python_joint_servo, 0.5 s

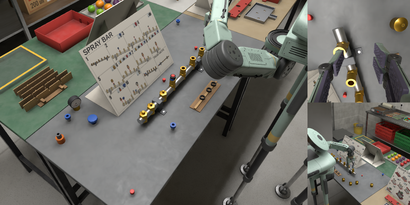R joints -73 112 60 134 -126 -94 -143, 510 -19 128, 0 1 -100, -96 27 0, 52. Torso joints 616. Base. Camera 177 935 830, 37 -55 -75, -83 -56 0
arm.servo_j([-1.266, 1.959, 1.050, 2.335, -2.204, -1.648, -2.495])
arm.gripper.move(0.052)
torso.move(0.616)
base.move(0.000, 0.000, 0.000)

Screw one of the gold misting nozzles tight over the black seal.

arm.servo_j([-0.854, 1.947, 1.130, 2.346, -2.146, -1.591, -2.684])
